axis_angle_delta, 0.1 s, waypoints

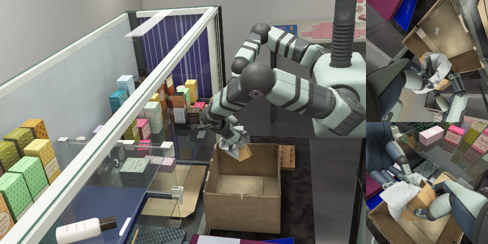R 417 -22 349, -47 41 -78, 88 19 -43, 38, tips 14 13 105, 17 64 106, 3 64 105, -11 63 103. L 425 18 384, -1 -94 -34, 55 -29 78, 0, tips 7 -39 102, 18 -39 104, 3 -46 109, -10 -38 103. Base. Camera 269 1230 1093, 24 -85 -46, -97 -21 -11

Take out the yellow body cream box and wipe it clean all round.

right position: 0.0 0.0 0.0; rotation: 0.85 0.53 0.00 0.1; gripper: 2.4; thumb: 0.1 3.2 -1.0; index: 0.0 -2.1 -0.5; middle: 0.0 -1.0 -0.3; ring: 0.0 -0.4 0.0
left position: 0.1 -0.4 -0.2; thumb: 0.9 -2.4 -1.4; index: -0.2 1.5 -0.8; middle: 0.2 1.7 -0.9; ring: 0.0 0.0 0.0
base: 0.0 0.0 0.0
